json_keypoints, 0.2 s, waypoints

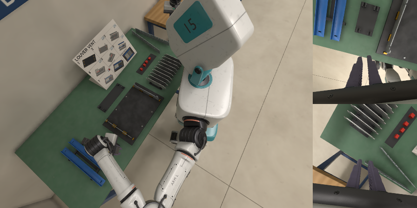R 292 -504 216, 7 2 -100, 99 14 7, 18. L 400 370 153, 0 0 -100, 9 -100 0, 14. Base. Camera 133 359 929, 16 -36 -92, -97 -25 -7
{"right": {"points": [283.7, -506.3, 335.9, 272.8, -506.3, 214.9, 310.8, -501.1, 217.6]}, "left": {"points": [399.8, 369.9, 273.2, 401.4, 353.3, 153.1, 398.5, 387.2, 153.2]}, "base": [0.0, 0.0, 0.000]}

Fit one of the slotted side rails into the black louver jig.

{"right": {"points": [282.2, -522.2, 323.3, 271.1, -515.3, 202.5, 308.7, -522.6, 204.7]}, "left": {"points": [399.7, 370.1, 273.5, 401.4, 353.5, 153.5, 398.2, 387.3, 153.6]}, "base": [-0.1, 0.0, 0.000]}
